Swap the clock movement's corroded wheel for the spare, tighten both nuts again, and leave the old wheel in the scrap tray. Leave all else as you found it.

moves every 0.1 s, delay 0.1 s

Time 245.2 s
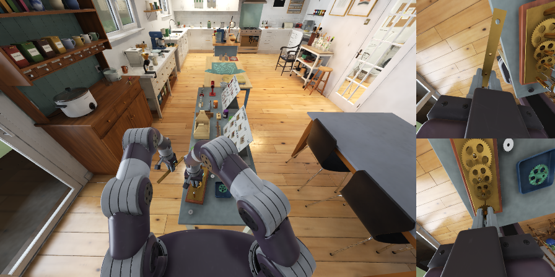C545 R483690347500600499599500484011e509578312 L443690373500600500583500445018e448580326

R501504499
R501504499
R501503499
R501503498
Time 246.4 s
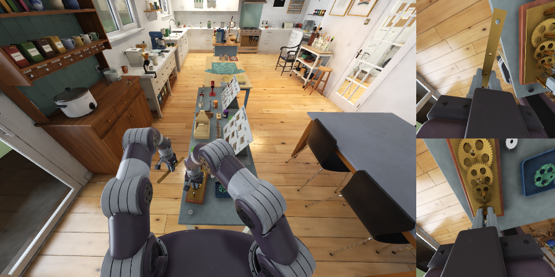C545 R482696347500600499599500484011e508582313 L443690373500600500583500445018e448580326

R501504499
R501503499
R501503499
R501503499
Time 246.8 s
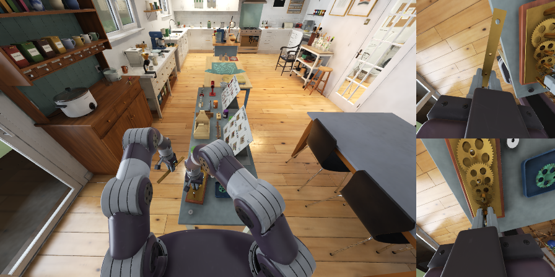C545 R482698347500600499599500484011e507584314 L443690373500600500583500445018e448580326

R501503499
R501503499
R501504499
R501504499
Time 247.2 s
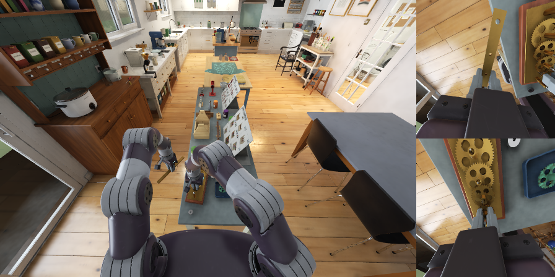C545 R482699347500600499599500484011e507585314 L443690373500600500583500445018e448580326

R501503499
R501503499
R501502498
hold
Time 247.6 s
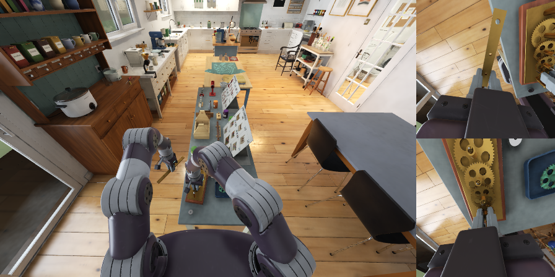C545 R483702347500600499599500484011e507587315 L443690373500600500583500445018e448580326

R501499499
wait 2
R501499499500500500514
R501499499500500500512
hold
